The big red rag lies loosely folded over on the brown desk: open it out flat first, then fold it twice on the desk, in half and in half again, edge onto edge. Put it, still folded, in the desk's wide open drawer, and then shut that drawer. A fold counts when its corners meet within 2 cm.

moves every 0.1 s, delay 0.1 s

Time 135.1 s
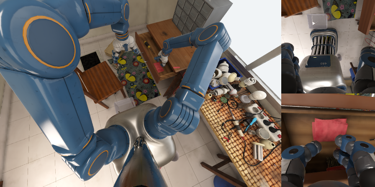C569 R548676395494599510465489593022t500477616i515521618m485521617e575574333 L481611349500600500593500536115t500572616i515429617m485429617e461530279

R494482510493499495500
R497491505496500497500
R499497502
hold
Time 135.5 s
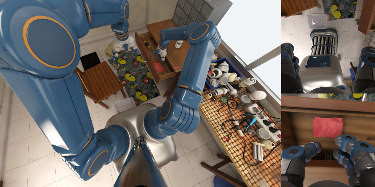C569 R545670399500600500463500593022t500477616i515521618m485521617e568575337 L481611349500600500593500536115t500572616i515429617m485429617e461530279

hold
Re504504500
Re510509499
R500500499500500500500e514513498
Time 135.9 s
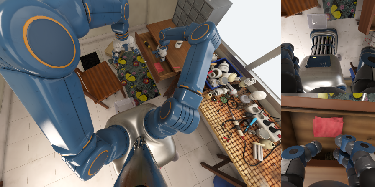C569 R545670399500600500464500593022t500477616i515521618m485521617e569576337 L481611350500600500593500536115t500572616i515429617m485429617e461530279

Re516516497
Re515519498
Re514521498
Re513521497
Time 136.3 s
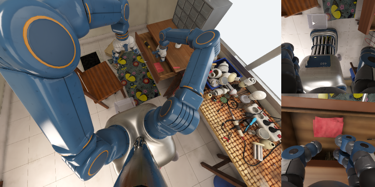C569 R545670399500600500464500593022t500477616i515521618m485521617e575583336 L481611350500600500593500536115t500572616i515429617m485429617e461531279

R500499500e511522498
Rt500501500i500498500m500498500e510522497
R497498499502506499500i500498499e508512496
R492497498505512497500i500499500m500499500
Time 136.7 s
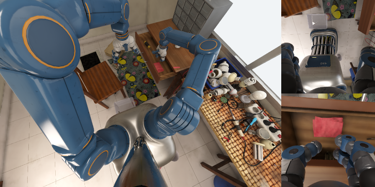C569 R545669399500600500465500594021t500477616i515520618m485520618e580591334 L481610350500600500593500536115t500572616i515429617m485429617e461530279

R487494497509518495500t500501499i500498499m500499499
R484493496511523494500t500504498i500496498m500496498e495484501
R482493496511526494500t500500501i501500500m500499500e490487504
R482493495512527493500t500502500i500499500m500498500e486489506
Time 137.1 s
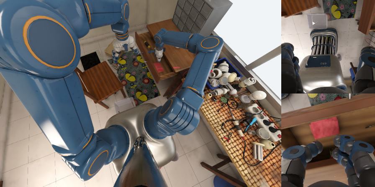C568 R539667398510599513493488599016t500480615i515518616m485518616e580588334 L481611350500600500593500536115t500572616i515429617m485429617e461530279

R482494495512528493500t500504498i500497499m500497499e481489508
R482497495512528493500t500500501i500501501m500501501e478493509
R479500494515526494500t500499501i500501501e475499511
R475505492518523495500m500502501
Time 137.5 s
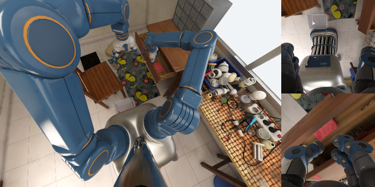C568 R531666395528593523531469590014t500481615i515518617m485517617e572584337 L481611350500600500593500536115t500572616i515429617m485429617e461530279

R473509490520522495500
R473514489522522495500
R474518489522521495500
R477520490522521495500e460530510
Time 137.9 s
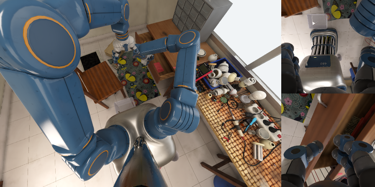C569 R520671391545581538553441561016t500480616i515518617m485519618e559587343 L481611350500600500593500536115t500572616i515429617m485429617e461530279

R482528493521518496500e462537507 Le500500500
R487539494518513496500e464543503
R494546497516509496500e471548498
R500549499514507496500e478549493
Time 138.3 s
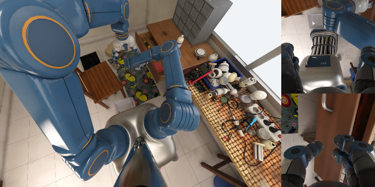C569 R512685388560564547560424527016t500480616i515518617m485519618e542602346 L481610350500600500593500536115t500572616i515429617m485429617e461530279

R503544500512506497500
R503537500509504498500
R502521500506502499500
R501507499
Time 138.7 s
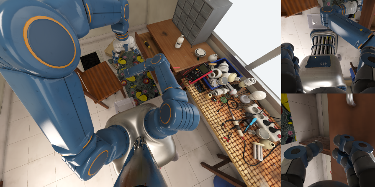C569 R513703388567553552557419509016t500480616i515518617m485519618e532622342 L481611349500600500593500536115t500572616i515429617m485429617e461530279

R500501500
R500500500
hold
R506499502
R512500505
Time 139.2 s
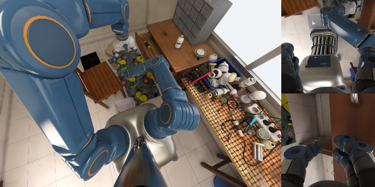C569 R513704388567553552557419508016t500480616i515518617m485519618e531623341 L481611350500600500593500536115t500572616i515429617m485429617e461531279

R516500507
R517499507
R517499506
R518500507499500500500e514499501
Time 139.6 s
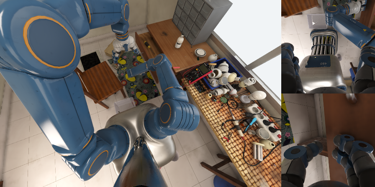C569 R519704391567553552558419508016t500480616i515518617m485519617e535622342 L481611350500600500593500536115t500572616i515429617m485429617e461531279

R527501511e521498500
R532501513m499504501
R535500514m499505502
R535500514
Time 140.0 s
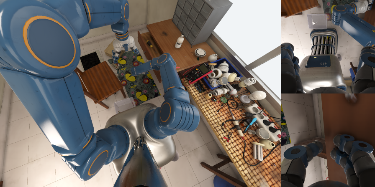C568 R529704395567553552557419509015t500480616i515518617m485515616e542621343 L481611350500600500593500536115t500572616i515429617m485429617e461531279

R536500514m500506503
R536500514m500507503
R536500514
R536500514m500507503e521498497
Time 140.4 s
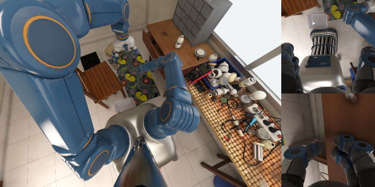C568 R543704400567553552557419509015t500480616i515518617m485516616e550619343 L481611350500600500593500536115t500572616i515429617m485429617e461531279

R532500512m500507503
R526500510m500508503
R520499508
R516499506
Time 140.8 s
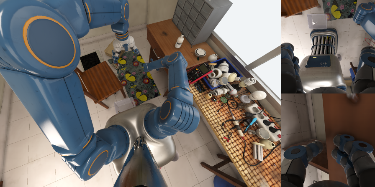C568 R555704405567553552558419509016t500480616i515518617m485518617e556618342 L481611350500600500593500536115t500572616i515429617m485429617e461530279

R514499505
R514499505m500507502
R513499505
R513499505
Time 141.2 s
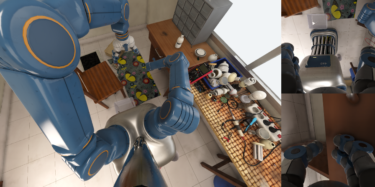C568 R560704407567553552558419509016t500480616i515518617m485518617e558617341 L481611350500600500593500536115t500572616i515429617m485429617e461530279

R510499504m500508502
hold
hold
Rm500508503
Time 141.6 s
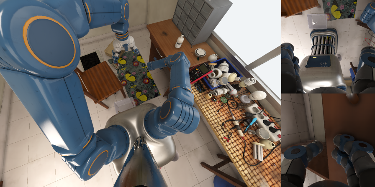C569 R562704408567553552558419509016t500480616i515518617m485518617e559617341 L481611350500600500593500536115t500572616i515429617m485429617e461530279

R505499501
R506499502
R508498503
R508498503
R508498502
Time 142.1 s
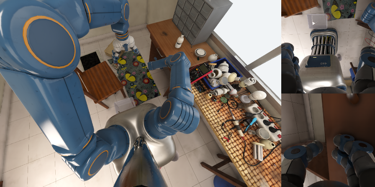C569 R564704409567553552558419509016t500480616i515518617m484518617e560617341 L481611350500600500593500536115t500572616i515429617m485429617e461530279

R508498502
R508498503m500508503
R508498503
R508498503
